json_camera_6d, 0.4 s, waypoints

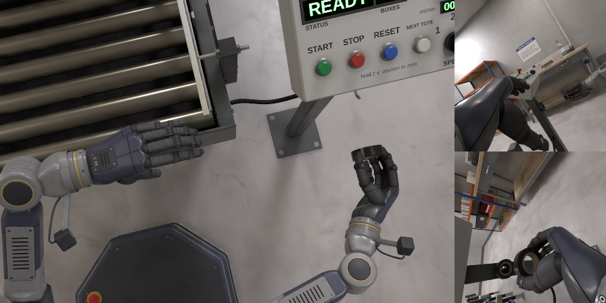R 293 10 871, -23 -96 14, 83 -12 55, 54, tips 15 12 125, 20 80 125, 4 82 125, -12 76 122, -28 78 109. L -89 18 720, 70 -1 71, -66 37 66, 96, tips 15 12 123, 21 -105 124, 4 -106 125, -13 -107 121, -28 -105 102. Camera 1107, -1 -15 -99
{"right": {"position": [0.293, 0.010, 0.871], "rotation": [0.511, -0.241, -0.825, 0.829, -0.117, 0.548], "gripper": 0.054, "thumb": [0.015, 0.012, 0.125], "index": [0.020, 0.080, 0.125], "middle": [0.004, 0.082, 0.125], "ring": [-0.012, 0.076, 0.122], "little": [-0.028, 0.078, 0.109]}, "left": {"position": [-0.089, 0.018, 0.720], "rotation": [0.268, 0.931, -0.249, -0.657, 0.366, 0.659], "gripper": 0.096, "thumb": [0.015, 0.012, 0.123], "index": [0.021, -0.105, 0.124], "middle": [0.004, -0.106, 0.125], "ring": [-0.013, -0.107, 0.121], "little": [-0.028, -0.105, 0.102]}}

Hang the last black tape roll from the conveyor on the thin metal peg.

{"right": {"position": [0.294, -0.041, 0.884], "rotation": [0.474, -0.241, -0.847, 0.852, -0.118, 0.510], "gripper": 0.039, "thumb": [0.017, 0.033, 0.122], "index": [0.019, 0.067, 0.124], "middle": [0.004, 0.075, 0.124], "ring": [-0.012, 0.074, 0.121], "little": [-0.028, 0.078, 0.109]}, "left": {"position": [-0.088, 0.019, 0.720], "rotation": [0.268, 0.931, -0.248, -0.657, 0.365, 0.659], "gripper": 0.096, "thumb": [0.015, 0.012, 0.123], "index": [0.021, -0.106, 0.125], "middle": [0.004, -0.107, 0.125], "ring": [-0.012, -0.107, 0.121], "little": [-0.028, -0.105, 0.102]}}
